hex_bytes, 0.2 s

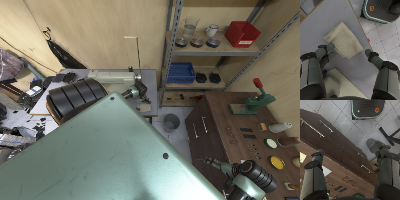R 377 674 -36, 0 100 0, -70 0 71, 126, tips 0 -75 146, 12 74 147, -12 74 147. L -62 744 413, 0 100 -1, -59 -1 -81, 74, tips 0 46 145, 12 -45 147, -12 -45 146. Camera 1623, 0 84 54, 100 0 0

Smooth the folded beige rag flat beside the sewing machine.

8008008008008008000008008008008008008008008008007DD8098237FB804575680800800800800800800800800800
